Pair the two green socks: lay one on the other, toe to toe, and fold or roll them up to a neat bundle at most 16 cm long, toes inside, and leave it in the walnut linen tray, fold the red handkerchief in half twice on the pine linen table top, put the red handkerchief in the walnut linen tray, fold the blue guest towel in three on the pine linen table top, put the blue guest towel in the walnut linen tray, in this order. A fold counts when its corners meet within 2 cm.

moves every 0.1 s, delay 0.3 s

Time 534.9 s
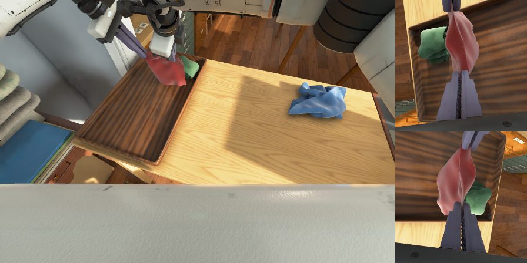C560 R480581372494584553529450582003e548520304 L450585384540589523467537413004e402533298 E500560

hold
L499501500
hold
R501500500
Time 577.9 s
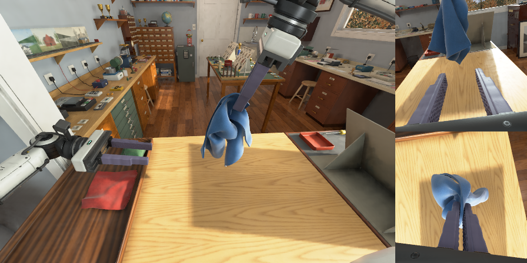C536 R528544337473595517531492595007e606511297 L461580333598518506505504400051e393567254 E478536

hold
hold
hold
hold
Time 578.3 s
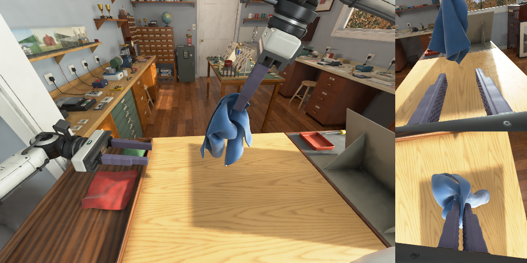C536 R528544337473595517531492595007e606511297 L461580333598518506505504400051e393567254 E478536

hold
hold
hold
hold
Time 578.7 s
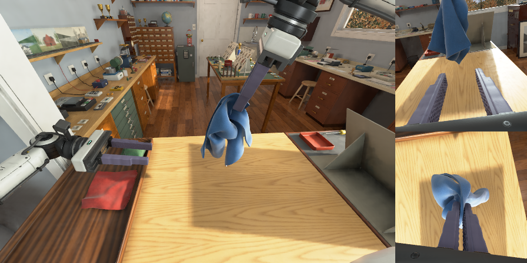C536 R528544337473595517531492595007e606511297 L461580333598518506505504400051e393567254 E478536

R501500498500507500500 L505500500500498500503
R502500496500514500500 L511499500500496500500
R503499495500516500500 L513498499500495500500
R503499495499516500500 L512498500500495500497
R503500496499517500500 L512498501500496500500
